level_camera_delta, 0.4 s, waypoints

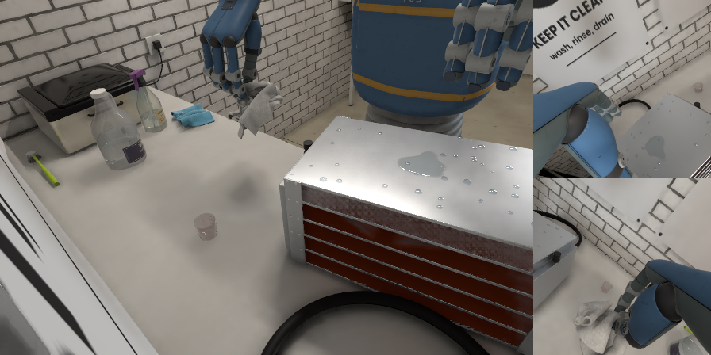R -93 323 804, -1 100 0, -56 -1 -83, 0, tips 29 65 195, 38 97 200, 7 83 197, -22 86 194. L 292 170 477, 0 100 0, 70 0 71, 154, tips 26 17 196, 37 -167 198, 7 -168 200, -22 -169 194. Camera 595, -7 61 79, 99 11 0

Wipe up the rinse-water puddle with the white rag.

R543421466500478499500t501524491i499477492m501495497r500499500 L501500500500500500500
